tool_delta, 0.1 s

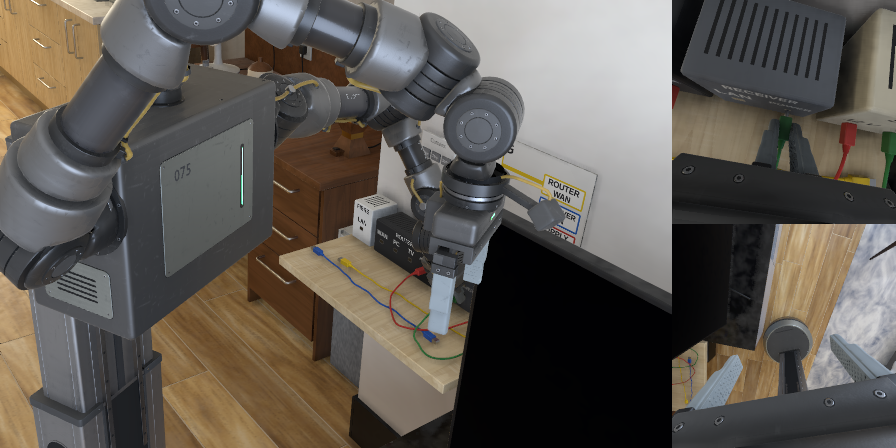R 163 449 716, 0 100 0, -45 0 -89, 110. L 336 931 1484, 40 87 30, 60 0 -80, 14. Base. Camera 1781, 3 46 89, 100 -6 0

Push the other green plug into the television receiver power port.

R500500500500500500500 L502500501500500500486
